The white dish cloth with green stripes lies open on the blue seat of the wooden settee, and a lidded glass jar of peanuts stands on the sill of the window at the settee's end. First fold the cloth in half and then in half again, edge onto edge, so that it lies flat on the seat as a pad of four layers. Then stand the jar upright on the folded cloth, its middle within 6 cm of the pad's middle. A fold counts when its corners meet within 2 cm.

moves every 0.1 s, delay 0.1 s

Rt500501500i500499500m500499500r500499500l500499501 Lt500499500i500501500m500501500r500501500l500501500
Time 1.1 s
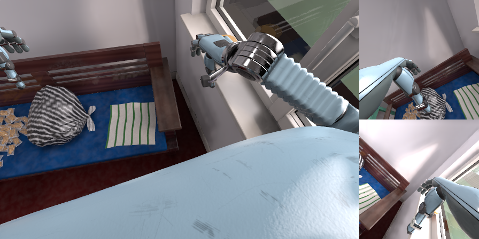C564 R517607348500600500467500595108t516523626i525655627m507655627r489656622l472656603e594585280 L392590336500600500533500405108t516477626i525345627m506345627r489344622l472344603e395585237 E481564

R489506503500501500500t500508502i500488500m500488500r500488500l501493503 L500512506500502500500t500492502i500512500m500512500r500512500l500507503
R471516509500503500500t500510502i500488500l500491503 L499530517500504500500t500490502i500512500l500512503
R459523514500504500500t500510500i500488500m500488500r500488500l500487501 L498543524500505500500t500490500i500512500m500512500r500512500l500514501
R456524515500504500500t500512500i500488500m500488500r500488500l500489499 L498546525500506500500t500488500i500512500m500512500r500512500l500512500
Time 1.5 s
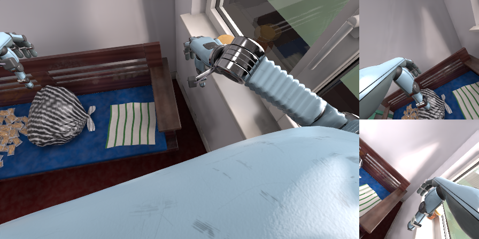C564 R506613352500600500471500596094t516533628i525642627m506643627r489643622l473645607e583592284 L391601342500600499528499404093t516467628i525358627m506357627r489357622l472358607e398587238 E481564

R456523513500504500500t500510500i500488500m500488500r500488500l500489499 L499545524501506500500t500490499i500512500m500512500r500512500l500511499
R457523513501504500500t500508499i500488500m500488500r500488500l500489500 L500544524501505500500t500492499i500512500m500512500r500512500l500511500
R457524514501504500500t500506499i500488500m500488500r500488500l500488500 L499540522501505500500t500494499i500512500m500512500r500512500l500511500
R457524514501505501500t500505500i500488500m500488500r500488500l500488500 L499533519501504501500t500491500i500512500m500512500r500512500l500511500
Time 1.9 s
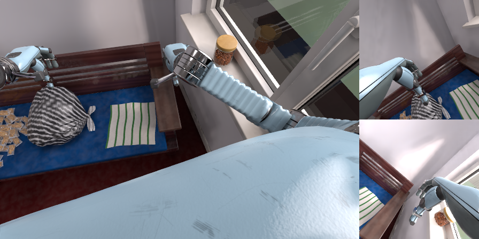C564 R487624358501600499477501597068t516542628i525626627m506627627r489627622l473629606e562599290 L391620352501600499519499402068t516458628i525374627m506373627r489373622l472373606e402589242 E481564

R457524513501505501500t500510500i500489500m500489500r500489500l500495500 L500528515501503501500t500489500i500511500m500511500r500511500l500505500
R457524513501504500500t500510500i500495500m500495500r500495500l500495500e457501509 L500526514501503500500t500489500i500505500m500505500r500505500l500504500
R457523514501504500500t500511499i500497500m500497500r500497500e457497510 L500526515501504500500t500488499i500503500m500503500r500503500
R457524514500504501500t500511499e459492514 L499527515501504500500t500499500i500502500
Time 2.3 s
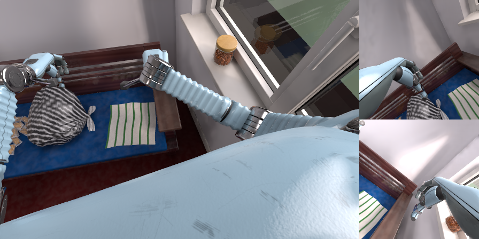C564 R469634364501600500484500599047t516554628i525617627m506617627r489618622l473620606e543599294 L391633359500600499514499401045t516444628i525383627m506383627r489382622l472380606e405590248 E481564

R457524513500504501500t500501500i500497500m500498500e459488516 L499527515501503500500t500493500i500507499m500505499
R458523514501504501500t500507500i500493499m500496499e454486512 L500527515501503501500t500497500i500501500m500501500
R458523515501505501500t500504500i500498500m500499500e448484507 L500526515500503501500t500489500i499504500m500502500
R457524514501504501500t500510499i500496500m500498500e443477506 L499526515500503500500t500498499i500496500m500498500
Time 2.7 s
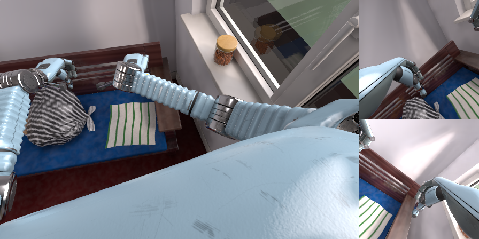C564 R450645370501600499491501600035t516562628i525611627m506614627r489617622l473620606e522593299 L390644366500600500509500400035t516438628i525387627m506385627r489383622l472380606e408588256 E481564

R468517509501503501500t500501499i500504500m500502500e457478505 L499519511i500497500m500499500
R487506504i500504500m500502500 L500507505501501501500
Rt500497500
hold
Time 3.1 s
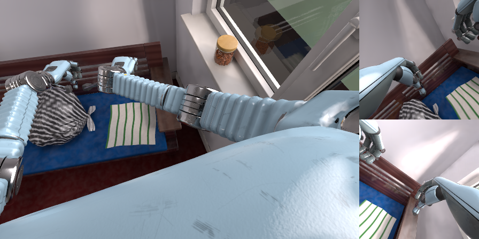C564 R441649373500600500494500600036t516563627i525615627m506616627r489617622l473620606e511587300 L390649369500600500507500400036t516437627i525384627m506385627r489383622l472380606e409586261 E481564

hold
hold
hold
R500502500 L500502499
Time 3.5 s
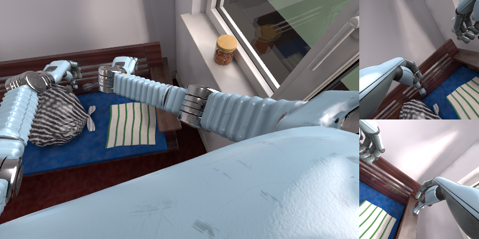C564 R442649373500600500493500600037t516562627i525616627m506616627r489617622l473620606e511587300 L390650368500600500507500400036t516437627i525384627m506385627r489383622l472380606e410586261 E481564

R500505500e498506498 L500505500e500505501
R500508500e499513496 L501508501e500510501
R501512499e499516496 L501511500e500514500
R501514500e499517497 L500514499e500516500
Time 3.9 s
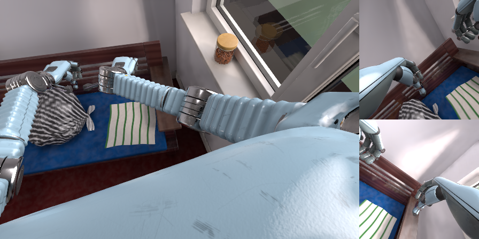C564 R442650373500600500493500600037t516562627i525616627m506616627r489617622l473620606e510588299 L390650368500600500507500400036t516437627i525384627m506385627r489383622l472380606e410586261 E481564

R500517500e499520498 L500518499e499518500
R500521500e498522497 L500521500e499520501
R500523499e498522497 L500522500e501521502
R501523499e498521497 L500522500e501520502
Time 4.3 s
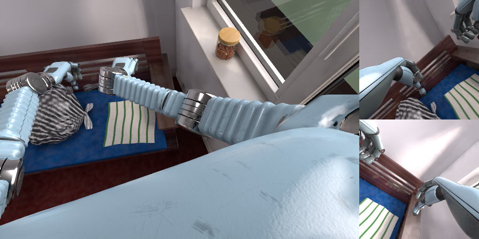C564 R442651372500600500493500600037t516562627i525616627m506616627r489617622l473620606e510589297 L390651368500600500507500400036t516437627i525384627m506385627r489383622l472380606e410587260 E481564

R501521500500500500500e498521498 L501521500e500520501
R500520500e499522499 L501519500e499521500
R500520500e499522499 L500520500e499521500
R500518500e500522499 L500519499e499521500
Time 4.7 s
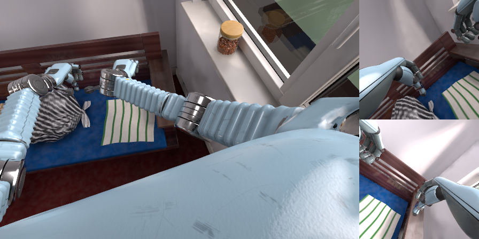C564 R442652371500600500493500600037t516562627i525616627m506616627r489617622l473620606e510590295 L391652367500600500507500400036t516437627i525384627m506385627r489383622l472380606e410587260 E481564

R500519499e500522499 L500519500e499521500
R500520499e500522499 L500520500e499521500
R500520500e500522499 L500519500e498521500
R500518500e500522499 L500518499e498521499
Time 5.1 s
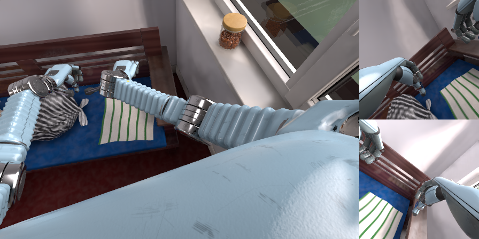C564 R442652370500600500493500600037t516562627i525616627m506616627r489617622l473620606e510591294 L391652366500600500507500400036t516437627i525384627m506385627r489383622l472380606e410588258 E481564

R500518499e500522499 L501518499e499521499
R500518499e500522499 L501519499499500499500e499521500
R501521500e500523499 L500521500e499521501
R501521500e500523500 L500520501500500500500e498522500
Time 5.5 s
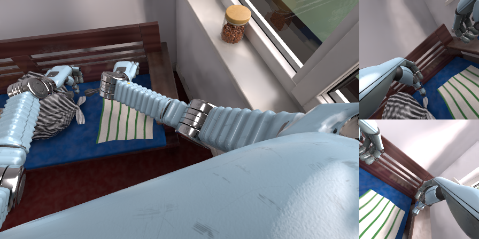C564 R443652368500600500493500600037t516562627i525616627m506616627r489617622l473620606e511592292 L392652364501600499507499400036t516437627i525384627m506385627r489383622l472380606e410588257 E481564

R500519500e500523500 L500519500e498523498
R500519500e500523500 L500519499e498523498
R500520500e500523499 L501520499e498523498
R500520500e500523499 L501520500e498522499
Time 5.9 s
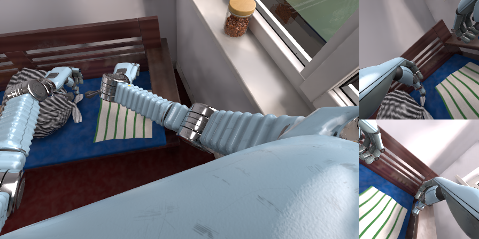C564 R444652367500600500493500600037t516562627i525616627m506616627r489617622l473620606e511594290 L392652362500600500507500400036t516437627i525384627m506385627r489383622l472380606e410589254 E481564

R501519499e500523499 L500520500e498522499
R501519499e500523499 L500519500e498522499
R500520500e500523500 L500519499e498522499
R500520500e500523500 L500520499e498523499
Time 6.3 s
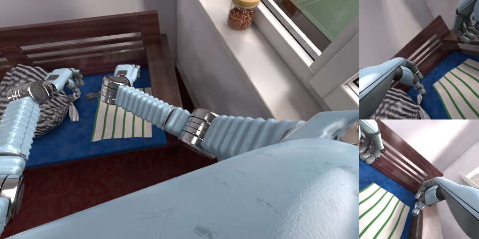C564 R444652364500600500493500600037t516562627i525616627m506616627r489617622l473620606e512595287 L393652360500600499507499400036t516437627i525384627m506385627r489383622l472380606e410590252 E481564

R500519500499500500500e500524500 L500519500e498523499
R501521499e500524499 L500521500e497523499
R501521499e500524499 L500520500e497523499
R500521500e500524499 L500521500e498523499
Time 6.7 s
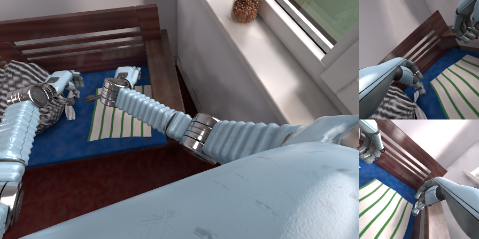C564 R445652362500600499493501600037t516562627i525616627m506616627r489617622l473620606e513597285 L394652357500600499507499400036t516437627i525384627m506385627r489383622l472380606e410591248 E481564

R500519500e499524499 L501519500e498523499
R500519500e500524499 L501520500e498523499
R500520500e500524499 L500520500e497523499
R500521500e500525499 L500520500e497523499
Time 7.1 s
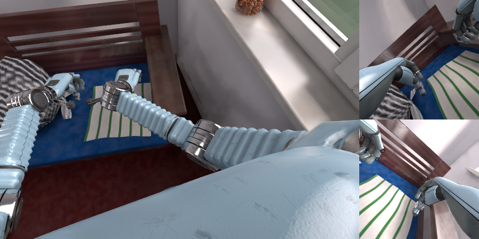C564 R446652359500600499493501600037t516562627i525616627m506616627r489617622l473620606e514598281 L395652354500600500507499400036t516437627i525384627m506385627r489383622l472380606e410592245 E481564

R500520500e500525499 L500520499e497523499
R500520500e499524499 L500520499e497523499
R501519500e499524498 L500519500e497523499
R500519499e500525498 L500519500e497523499
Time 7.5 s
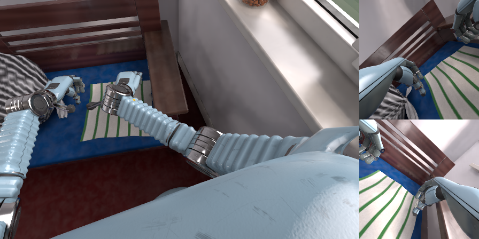C564 R448651355500600499493501600037t516562627i525616627m506616627r489617622l473620606e515600277 L396651351500600499507499400036t516437627i525384627m506385627r489383622l472380606e410593241 E481564

R500520499e499525498 L501520500e497523499
R500520500e499525498 L501520500e497523499
R500520500e499525498 L500520500e497523499
R500519500e498525497 L500519500e497523499
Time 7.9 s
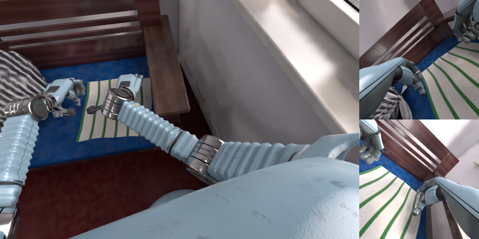C564 R449651351500600499493501600037t516562627i525616627m506616627r489617622l473620606e516601272 L397651347500600499507499400036t516437627i525384627m506385627r489383622l472380606e410594237 E481564

R501517500501500500500e498525497 L500517500e496523498
R500513501e499524497 L500513500e495522498
R500510500e498519497 L500510500e496517498
R500507500e497512497 L500507500e497510499
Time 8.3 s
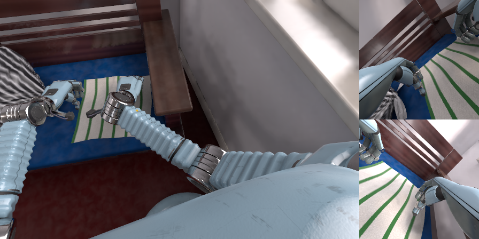C564 R450648348500600500493500600037t516562627i525616627m506616627r489617622l473620606e517603267 L399648343500600499507499400036t516437627i525384627m506385627r489383622l472380606e409594232 E481564

R500504500e497505497 L500503500e498505500
Re497502497
L500500500501500500500
hold
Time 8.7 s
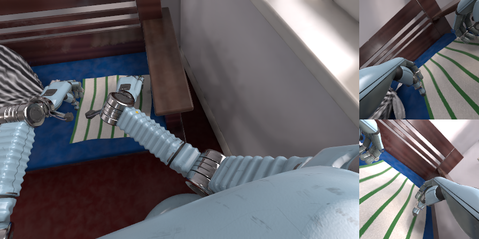C564 R450647347500600500493500600037t516562627i525616627m506616627r489617622l473620606e516603265 L399647343500600500507500400036t516437627i525384627m506385627r489383622l472380606e409594231 E481564

hold
R503513503e507500510 L505513504
R505523506501500500500e513499519 L509524508499500501500
R505523505e510499516 L508523506
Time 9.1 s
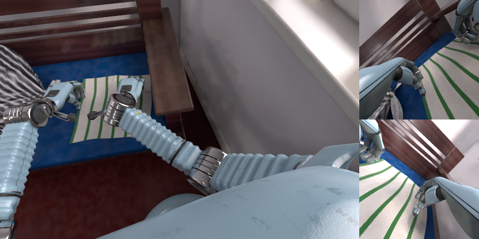C564 R451653348500600500493500600037t516562627i525616627m506616627r489617622l473620606e519603269 L401653345500600500507500400036t516437627i525384627m506385627r489383622l472380606e411595234 E481564

R502515502500500500500e505499510 L503515501
R500509500e503499507 L500510499
R500505500e502499506 L500506500
R501503500 L500503499
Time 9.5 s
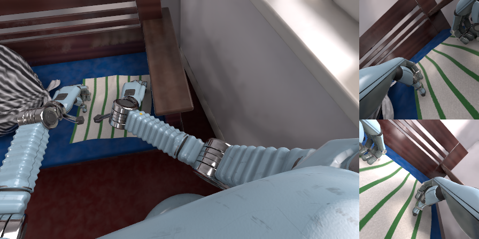C564 R452657349500600501493499600037t516562627i525616627m506616627r489617622l473620606e520602273 L401657345499600500507500400036t516437627i525385627m506385627r489383622l472380606e413596235 E481564

L500503499
Lt500501500
R500502499
Li501499501
L500504499t500501500
R500503499
Ri500500501 L501505499t500501500
Li500498501
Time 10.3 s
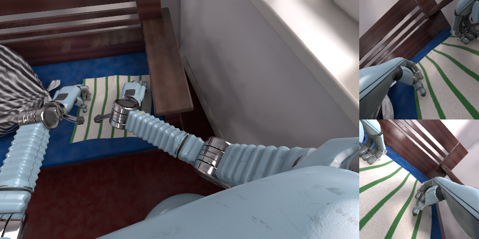C564 R451657349500600501493499600037t516562627i525616627m506616627r489617622l473620606e520602273 L401657346499600501507501400036t516438627i525385627m506385627r489383622l472380606e413596236 E481564

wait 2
Rt500505499i500495500m500495500r500495500l500495500 L500505498t500495499i500505501m500505500r500505500l500505500
hold
Rt500505499i500495500m500495500r500495500l500495500 Lt500495499m500505500r500505500l500505500
Rt500504502i500495500m500495500r500495500l500495500 Lt500496502i500505500m500505500r500505500l500505500
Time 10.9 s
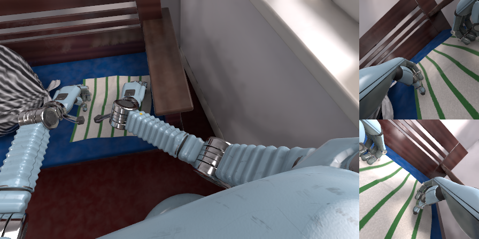C564 R451657349500600501493499600027t516568626i525612627m506611627r489612622l473615606e520602273 L401657346499600501507501400027t516432626i525389627m506389627r489388622l472385606e413596236 E481564

R501502499t500504500i500495500m500495500r500495500l500495500 Lt500496500i500505500m500505500r500505500l500505500
Rt500505499i500495500m500495500r500495500l500495500 Lt500495499i500505500m500505500r500505500l500505500
R501503500t500504499i500495500m500495500r500495500l500495500 L500506498i500505500m500505500r500505500l500505500
Ri500495500m500495500r500495500l500495500 Li500505501m500505500r500505500l500505500
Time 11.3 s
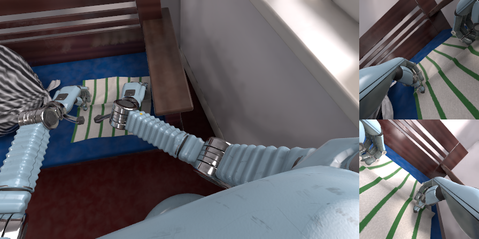C564 R451657349500600501493499600016t516573626i525606627m506605627r489605623l472608606e520602273 L401657346499600501507501400016t516427626i525394626m506396627r489394622l472392606e413596236 E481564

Ri500495500m500495500r500495500l500495500 Lt500499500i500505501m500505500r500505500l500505500
R500503500i500495500m500495500r500495500l500495500 Li500505501m500505501r500505500l500505500
R500504500t500500499i500495500m500495500r500495500l500495500 Lt500495499i500505500m500505500r500505500l500505500
Rt500505499i500495500m500495500r500495500l500495500 Lt500495500i500506500m500505500r500505500l501506500
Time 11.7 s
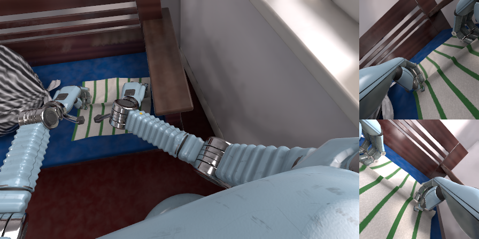C564 R451657349500600500493500600008t516575626i525599627m506598627r489599623l472602606e520602274 L401657346499600500507500400008t516425626i525400627m506402628r489401622l472398606e413596236 E481564

R501503500i500495500m500495500r500495500l500495500 L500505498i500506500m500505500r500505500l501506500
R501502500i500495500m500495500r500495500l500495500 Lt500498500i499506500m500505500r500505500l500505500
Rt501503500i500495500m500495500r500495500l500495500 Lt500501500i499506500m500505500r500505500l500505500
Ri500495500m500495500r500496500l500496500 Lt500493498i500505500m500504500r500504500
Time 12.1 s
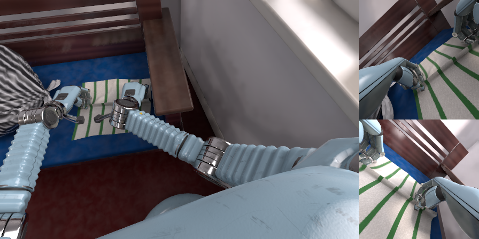C564 R451657349500600500493500600000t516578626i525594627m506593627r489593622l472595606e520602273 L401657346499600500507500400000t516423627i525407627m506408627r489407622l472405606e413596236 E481564

R500503500t501502499i499498499m500499499 Li500504500
Rt501513495i498492497m500494498 Lt500494498i499502499m500501499
Rt502521491i497487495m499491497 Lt501486495i498507498m500505498
R501503500t502522490i497486495 Lt502479491i497512496m499507497
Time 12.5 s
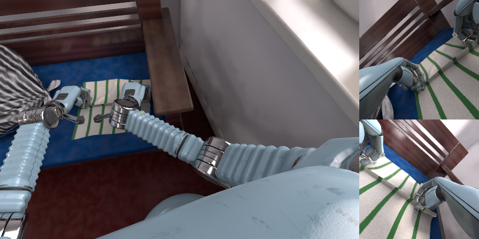C564 R451657349500600500493500600000t516580626i526591627m507593628r489590622l472593606e520602274 L401657346499600500507500400000t516422627i525408627m507408627r489410622l472407606e413596236 E481564

Rt502522490m499490496 Lt502476489i497513495m499508497
L500504498i496513495
Ri493489496
Rt502521490
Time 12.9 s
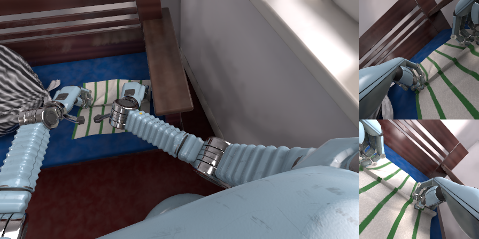C564 R451657349500600500493500600000t516581626i528591627m508593628r489590622l472593606e520602273 L402657345499600500507500400000t516419626i526408627m506409627r489410622l472407606e413596236 E481564

Ri494487495
Ri496485494
hold
R501500500i493488495 L498501500
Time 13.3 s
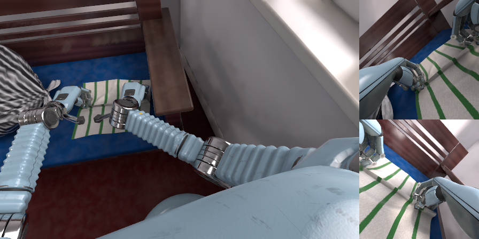C564 R451657349500600501493499600000t516581626i528590627m508593628r489590622l472593606e520602273 L402657345500600500507500400000t516419626i526408627m506408627r489410622l472407606e413596236 E481564

R499486506e503497511 L496487505
R497470512e505492524 L494471511
R495461515e505488531 L494461515
R495461515e503485533 L494460515
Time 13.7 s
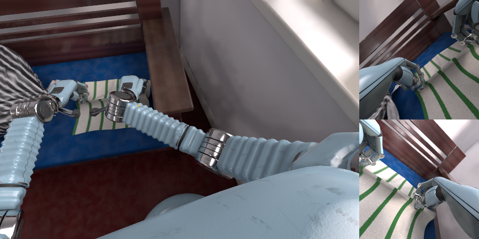C564 R450647353500600501493499600000t516581626i528591627m508593628r489590622l472593606e522599282 L400647349500600500507500400000t516419626i526408627m506408627r489410622l472407606e410594238 E481564

R495461516e502482534 L493461515
R495460515e499482529 L493460515500500499500
R495460515 L493460515
R495460516499500500500e494482522 L493460515
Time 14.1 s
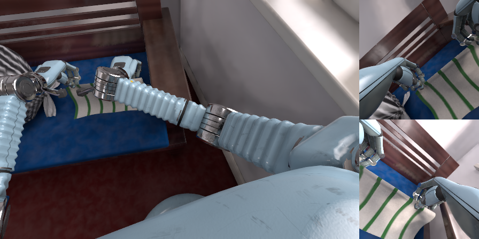C564 R447630360500600500493500600000t516581626i528591627m508593628r489590622l472593606e521592293 L398630356501600500507500400000t516419626i526408627m506408627r489410622l472407606e406588244 E481564

R495461515e495478525 L494460515
R496464514e495480521 L494463513
R497477508 L495477508
L498492502
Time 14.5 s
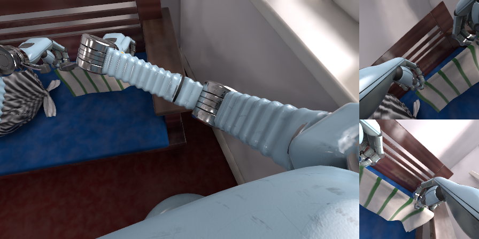C564 R445616365500600500493500600000t516581626i528591627m508593628r489590622l472593606e519584302 L395616361501600499507499400000t516419626i526408627m506408627r489410622l472407606e403582251 E481564

hold
hold
hold
R502512483502500500500 L501512482502500501500
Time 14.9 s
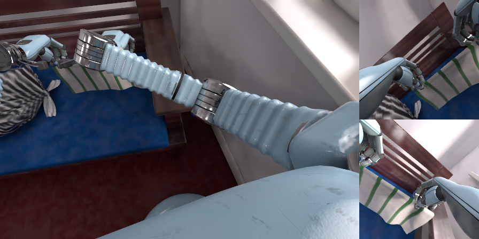C564 R445616365500600500493500600000t516581626i528591627m508593628r489590622l472593606e519584301 L395616361501600500507499400000t516419626i526408627m506408627r489410622l472407606e403582250 E481564

R503525466504500500500 L502524465505500501500
R503532458506499500500 L502530458506500501500
R503532460507499501500 L502531460506500501500
R504532462507500501500 L503532461507500500500
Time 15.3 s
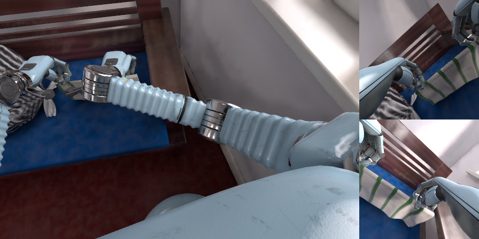C564 R446628350499600508493492599000t516581626i528591627m508593628r489590622l472593606e524595291 L397628346499600508507508401000t516419626i526408627m506408627r489410622l472407606e405591231 E481564

R503531463507500500500e509516476 L502532462507500500500
R503531464507500500500e507513478 L502531463507500500500
R503530465507500501500e505512477 L502529464508500501500
R503526465507500501500e504511477 L502527464508500501500
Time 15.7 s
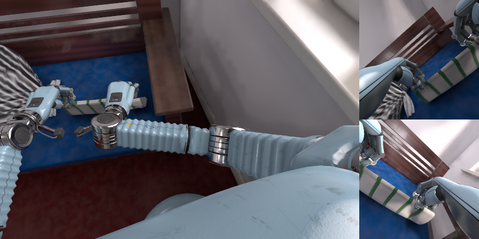C564 R447641335498598520493480598000t516581626i528591627m508593628r489590622l472593606e527601280 L398641331498598519507519402000t516419626i526408627m506408627r489410622l472407606e409596211 E481564

R503523465506500500500e502510478 L502524465507500500500
R503520466506500500500e500508479 L502520465506500500500
R503517467506500500500 L502517466506500500500
R503516467506500500500 L502516466507500500500
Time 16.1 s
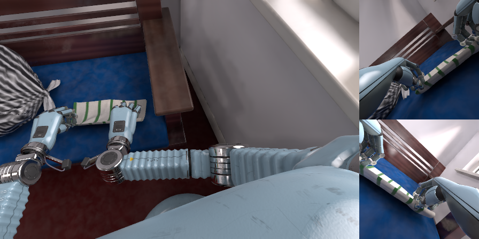C564 R448650320498595530493470595000t516581626i528591627m508593628r489590622l472593606e527605271 L399650316498596529507529405000t516419626i526408627m506408627r489410622l472407606e410594197 E481564

R503515470505500500500 L502516468506500500500
R501509482503500500500 L501510480
R501503494 L500503493501500500500
hold
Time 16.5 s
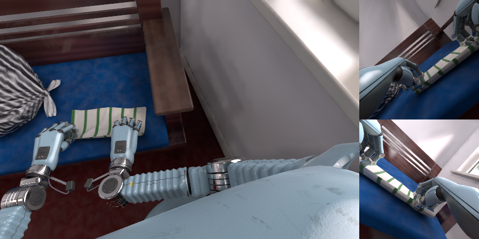C564 R449654312498594535494465593000t516581626i528591627m508593628r489590622l472593606e526606265 L399654308497594535507535406000t516419626i526408627m506408627r489410622l472407606e408590191 E481564

hold
R501500500
Rt501513495i496494497m498496498r500505501l500505501 L500499500t502488495i497505498m500501499r500494501l499494501
R501500499t500496501i498509500m499510500r500512501l499513502 L500499499t501506501i501488501m501486501r500484501l499484501
Rt500485501i498520500m500520499r500524500l498521500 L500499498t501520502i501478501m500478501r500478501l500477501
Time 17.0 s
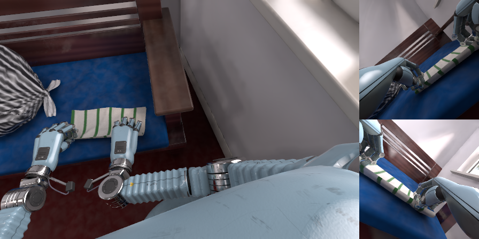C564 R449654312498594534494466594000t516582625i526593627m507596628r489596623l472599608e527606265 L399654308498594534507535406000t516418625i525405627m506404627r489403623l471400608e408590191 E481564

R500499499t500479501i499522500m499520499l500518499 Lt500523502i499477500m500480500r500483500
R500497498t500485500i499517499l501512499 L501497499i499483499m500484499r500488499l501487499
R500487497i499507500m499505500r500505499l502506499 L501487497t500508500i499493499m500492499r500491499l501492498
R500477496 L501477496t500502501r500494499
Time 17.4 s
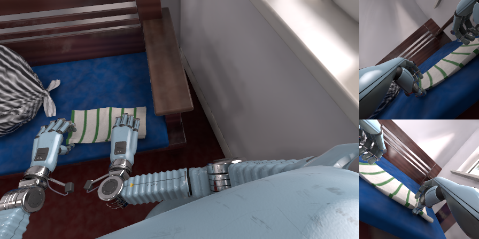C564 R449651311498594534493466594036t516563629i525616627m506616627r489615623l472618607e527606265 L399651307498594535507535406044t516442630i525381627m506381627r489383623l472379607e408590189 E481564

R500473495t501501498e504500505 L501473495t500504499l500498499
R501475495t501501499 L500474495t500498498
R501484497 L500484497
hold
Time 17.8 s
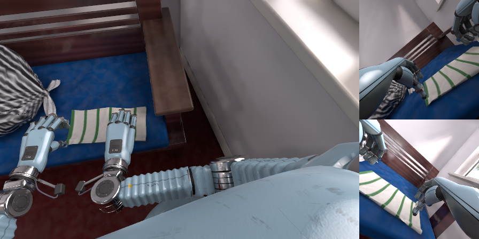C564 R449641309498594534493466594037t516562627i525616628m506616627r489617622l472619606e529606266 L399642305497594534507534406045t516442628i525381627m506380627r489380622l472377606e410589184 E481564

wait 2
L500499500
hold
L501499500
L501499500
